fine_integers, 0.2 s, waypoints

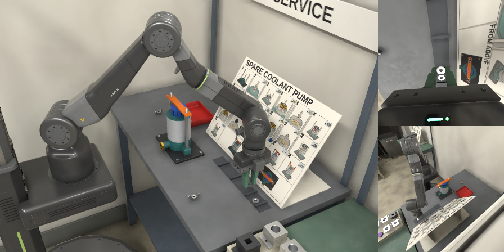R 554 -329 47, 0 0 -100, 100 0 0, 21. Base. Camera -43 -1059 873, 38 74 -55, 89 -46 0
55360,-32928,4719,-22199,-22211,-24,2102,0,0,0

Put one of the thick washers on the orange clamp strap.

54326,-29435,8671,-21673,-22709,-24,29,-6,-2,0
